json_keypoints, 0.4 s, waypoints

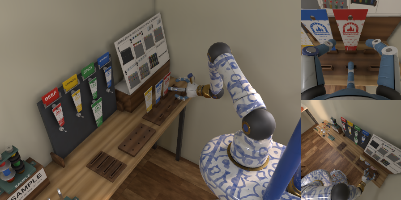R 549 -351 101, 95 -3 -31, -18 -86 -48, 83, tips 0 -50 147, 43 25 147, -43 25 146. Base. Camera 38 791 1088, 39 -65 -65, -86 -51 0
{"arm": {"points": [435.2, -347.4, 137.6, 558.8, -307.1, 125.8, 540.0, -395.2, 76.2], "thumb": [0.0, -49.6, 147.1], "index": [42.6, 25.1, 146.9], "middle": [-42.5, 24.6, 146.4]}, "base": [0.0, 0.0, 0.000]}

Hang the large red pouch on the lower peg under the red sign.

{"arm": {"points": [480.0, -347.5, 139.9, 604.0, -308.1, 128.7, 584.7, -396.7, 79.3], "thumb": [0.0, -48.9, 147.1], "index": [43.2, 25.8, 146.9], "middle": [-42.8, 24.7, 146.4]}}
